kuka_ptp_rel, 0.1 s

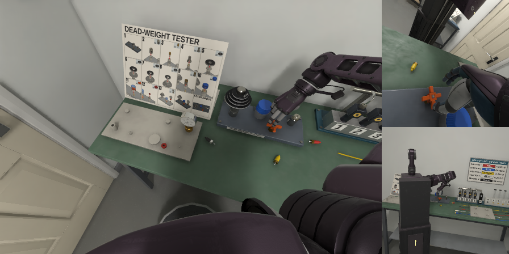R joints 109 70 -141 75 142 -81 -126, 374 -399 98, -1 2 -100, -35 94 2, 51, tips 12 8 104, 20 71 106, 6 71 105, -8 34 55, -18 33 50. Torso joints 746. Base. Head -12 58. Camera 118 -18 572, 52 -11 -85, -21 -98 0

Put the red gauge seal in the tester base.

GRIP(50.7)
SET_thumb({thumb_x -0.1, thumb_y -3.1, thumb_z 0.0})
SET_index({index_x -1.0, index_y 2.8, index_z -0.1})
SET_middle({middle_x -0.9, middle_y -7.4, middle_z -2.3})
